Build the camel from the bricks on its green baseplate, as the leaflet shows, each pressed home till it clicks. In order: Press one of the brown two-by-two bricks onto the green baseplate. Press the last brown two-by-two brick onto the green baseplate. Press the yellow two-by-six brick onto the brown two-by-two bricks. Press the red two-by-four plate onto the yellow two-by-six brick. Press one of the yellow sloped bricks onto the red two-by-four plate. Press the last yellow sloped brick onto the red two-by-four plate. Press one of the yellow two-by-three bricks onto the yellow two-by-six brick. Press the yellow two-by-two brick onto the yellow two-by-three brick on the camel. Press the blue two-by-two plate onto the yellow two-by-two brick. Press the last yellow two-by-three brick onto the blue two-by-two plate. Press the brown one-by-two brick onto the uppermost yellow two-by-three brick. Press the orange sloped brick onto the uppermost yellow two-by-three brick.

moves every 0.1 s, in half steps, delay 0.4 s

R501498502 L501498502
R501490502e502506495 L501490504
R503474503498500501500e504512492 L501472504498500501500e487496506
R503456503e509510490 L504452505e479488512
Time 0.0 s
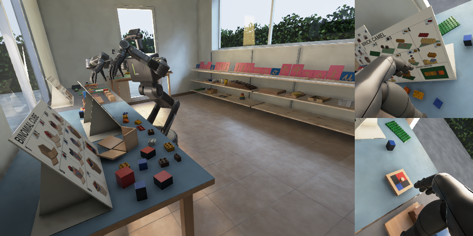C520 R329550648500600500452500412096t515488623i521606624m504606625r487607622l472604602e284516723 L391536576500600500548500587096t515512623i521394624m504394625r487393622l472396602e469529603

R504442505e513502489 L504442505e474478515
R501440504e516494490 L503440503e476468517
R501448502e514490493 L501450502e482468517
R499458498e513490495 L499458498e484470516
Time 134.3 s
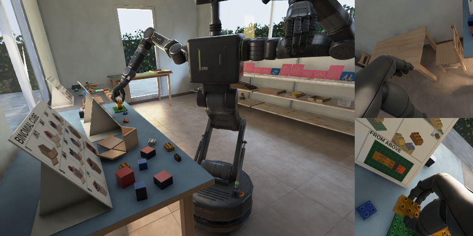C520 R385578583499600500409499459025t515526624i524566625m505567625r490542556l478541551e458473607 L587504403500600500546500589096t515512623i521394624m504394625r487393622l472396602e660502437

hold
R499500498
hold
hold
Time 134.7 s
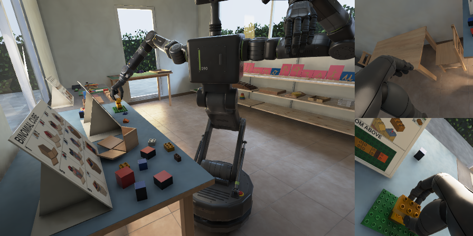C520 R381579591499600501410500457025t515526624i524566625m505567625r490542556l478541551e458478609 L587504403500600500546500589096t515512623i521394624m504394625r487393622l472396602e660502436

hold
hold
R501498497t503536485m501482492r500501500
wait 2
R501500497497500499500t505537485i497481494
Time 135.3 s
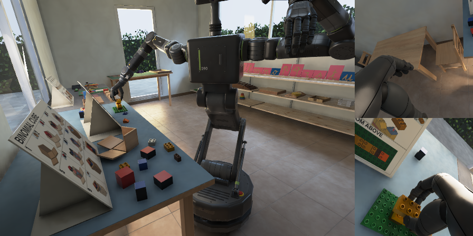C520 R381580591499600501410499457025t515526624i524566625m505567625r490542556l478541551e458478609 L587504403500600500546500589096t515512623i521394624m504394625r487393622l472396602e660502436

R501502497495500498500
R499506498495500498500
R499506498
R499508498
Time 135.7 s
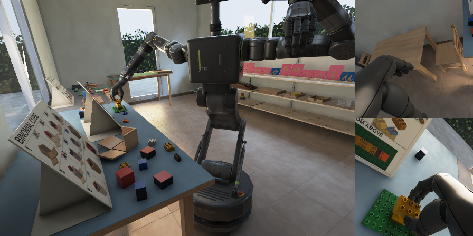C520 R381580591499600501410499457025t514526624i524566625m508567625r490543556l478541551e458479609 L587504403500600500546500589096t515512623i521394624m504394625r487393622l472396602e660502436

R502508499
R500508500
R498504501
R498504501
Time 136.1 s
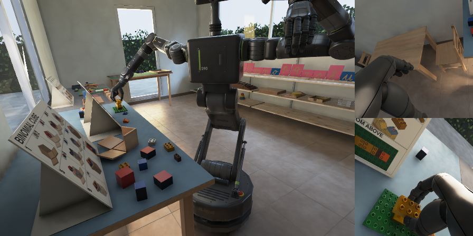C520 R381581591500600498410499457025t514526624i523566625m508567625r490543556l478541551e458481610 L587504403500600500546500589096t515512623i521394624m504394625r487393622l472396602e660502436

R500506500
R501510497
R501512497
R499512498
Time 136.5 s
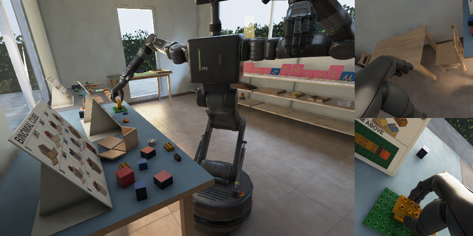C520 R381583591500600498410499457025t514526624i523566625m508567625r490543556l478541551e458482610 L587504403500600500546500589096t515512623i521394624m504394625r487393622l472396602e660502436

R499514498
R499518498
R499522498
R499528498
